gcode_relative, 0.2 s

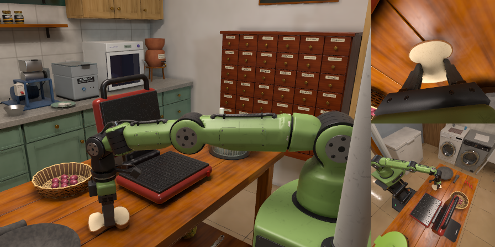R 548 234 28, 0 0 -100, -86 51 0, 55. Camera -120 688 559, 61 -74 -30, -77 -64 0

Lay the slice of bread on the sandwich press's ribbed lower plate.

G91 G1 X1.8 Y-6.4 Z39.6 A0.1 B-0.1 C1.0 S60.4
